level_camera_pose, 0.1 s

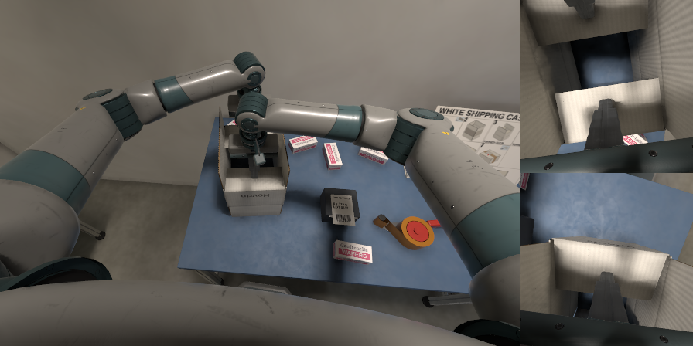R -17 627 387, 0 100 0, -100 0 -3, 0. L -29 625 541, 0 100 1, -100 0 -3, 0. Base. Head 8 58. Camera 1626, 0 85 53, 100 0 0
R496657347500600500400500497000 L493656385500600501400500497000 B500500500 E500500

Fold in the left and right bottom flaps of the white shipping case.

R496662348500600500400500497000 L493662384500600500400500497000
